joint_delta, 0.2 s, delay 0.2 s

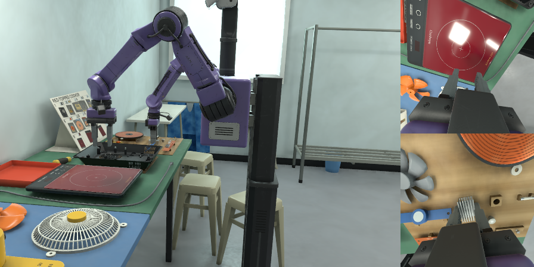R joints 138 36 -15 97 -17 -39 -7, 446 -485 23, 0 0 -100, 6 -100 0, 33. L joints 154 12 13 110 -6 -57 -44, 475 211 179, 0 0 -100, -99 -16 0, 40. Torso joints 732. Base. Camera 10 1438 510, 9 -97 -22, -99 -10 4

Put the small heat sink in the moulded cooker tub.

R579466479539525453521467 L500501500500500500499500 B500500500
